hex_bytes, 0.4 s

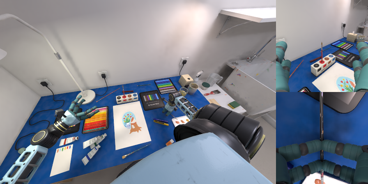R 260 727 397, 0 100 -2, 76 1 65, 0, tips 19 -6 108, 19 6 108, -19 6 108, -19 -6 108. L -285 445 295, 55 0 83, 83 0 -55, 112, tips 19 66 131, 19 -66 131, -19 -66 131, -19 66 131. Base. Head -34 49. Camera 740, 0 75 66, 100 0 0

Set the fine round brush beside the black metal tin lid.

81583F8557F9805853FF1800800800800800800800800800800800800800800800800800800000800800800800800800800800800800800800800800800800800
